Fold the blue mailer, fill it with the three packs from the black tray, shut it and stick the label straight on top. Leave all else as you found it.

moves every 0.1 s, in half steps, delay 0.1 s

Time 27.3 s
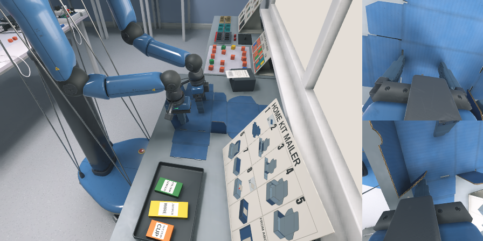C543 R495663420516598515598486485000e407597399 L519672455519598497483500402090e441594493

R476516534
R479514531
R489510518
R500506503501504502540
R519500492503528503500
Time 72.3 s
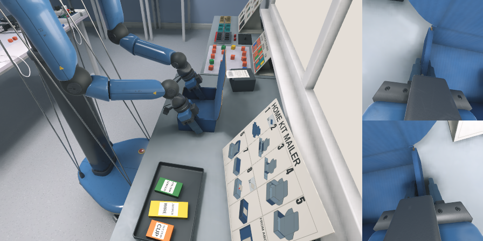C543 R514670412550587493487500401032e410597400 L521670470549587494487500401024e421598504

R503432500501500507500 L502434499501502507500
R497428497 L500426503
R482428476501502502500 L501426517499508498500
R464436455501504504500 L504430533495520497514
R435462445502506509500 L502448543490538495500
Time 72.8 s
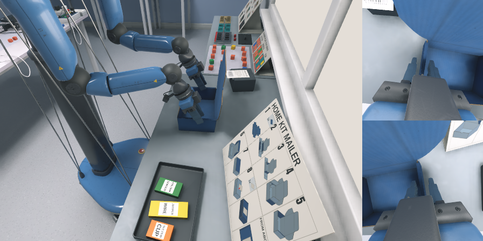C543 R512651409545589494486500401032e405597399 L522651473546588490482499402031e419597505

R410488440502508514536 L499466548489552493500
R403500436503510516500 L505472549488560492500
R409504430504510517500 L509474545485562492500
R430512418504510517500 L518478537485562492500
R452520404501510517500 L529482528488562492500
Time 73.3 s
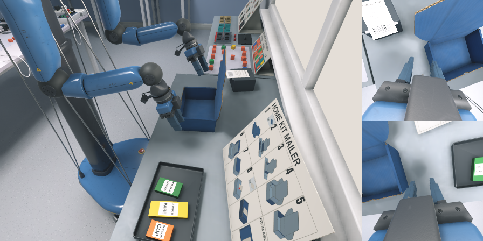C543 R488648391532595494479502402051e390597399 L523641485538582457435490425045e424597504

R467526394501510517500 L541486517488562492500
R475528387503510519500 L549490511488562492500
R478528388504510517500 L555490509488562492500
R476530389503508516500 L551488507488556492500
R479538392501506510500 L529492504492534497500
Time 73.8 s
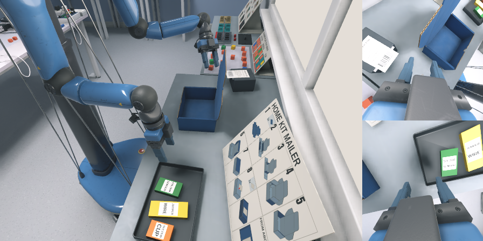C543 R480655362517599496470501405068e400597398 L536637490510572432404490475045e455590512

R482542399500504506500
R488526437 L497500500502502499500
R495508478 L497498500502500499500
hold
R500500500
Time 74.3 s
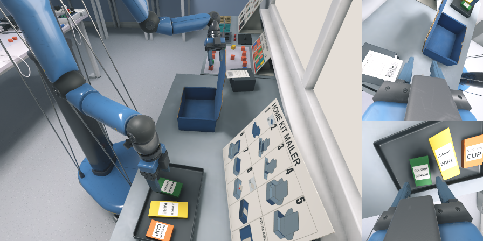C543 R477661345513599497468501405068e405597395 L538637490504571429401491486045e458589513

hold
hold
R499500498 L499498498
R495500497 L494496500
L496496501
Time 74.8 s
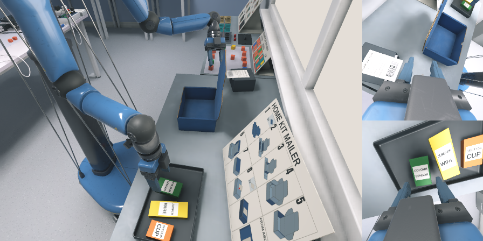C543 R477661345513599496468500405068e405597395 L538637490504571430401491485045e458589513

L498498501
hold
hold
R506524500
R508546501
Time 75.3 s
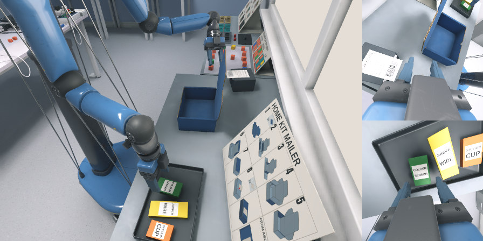C543 R477662344513599496468500405068e406597394 L538636490504571430401491485045e458589513

R506542500
R503530500
R501518502
R498508501499500498472
R500502500
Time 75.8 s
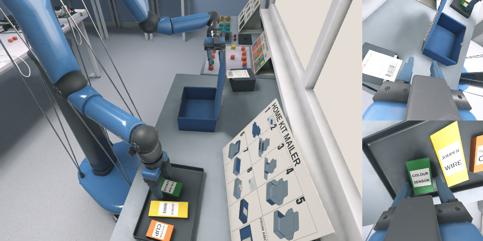C543 R478671345513599496468500405068e407597393 L538636490504571430401491485045e458589513

hold
R500500500
hold
hold
R500498500
R500488500
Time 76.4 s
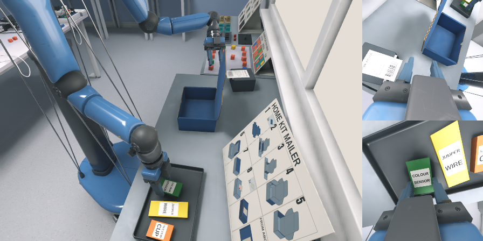C543 R478671345513599495468500405050e407597394 L538636490504571430401491485045e458589513

R501474504
R504448526
R507430554500498500500
R513438586501496502500
R517454609501494502500
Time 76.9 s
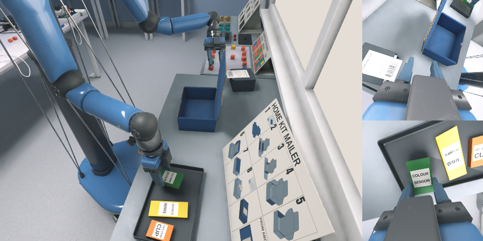C543 R479659353513599495469500405050e402597397 L538636490504571430401491485045e458589513

R519462618500492500500
R519466621502492499500
R524470621503494500500
R530476619503494500500
R540486618503492500500
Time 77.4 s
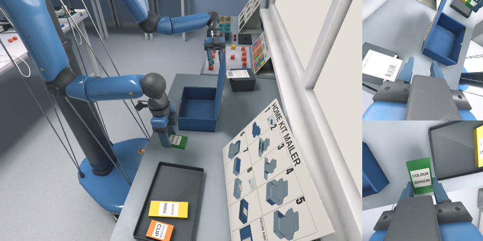C543 R485649385513599495475499403050e399597398 L537636490504571430401491485045e458589513

R547498620503492500500
R553502621503494500500
R553502621502494499500
R552500619502494499500
R552500619503494500500
